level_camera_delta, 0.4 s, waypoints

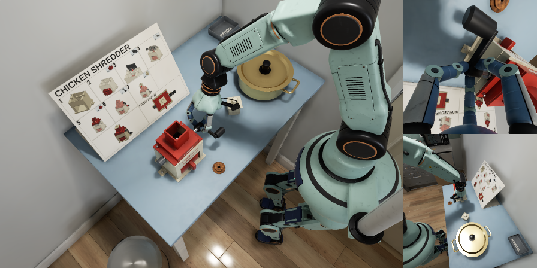R -5 852 504, -19 95 -23, -67 -30 -68, 15, tips 0 -11 145, 15 8 145, -16 9 145. Base. Camera 961, 0 88 48, 100 0 0

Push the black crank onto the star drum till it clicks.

R494499493501500500486t500513492i471489481m527490484 B500500500
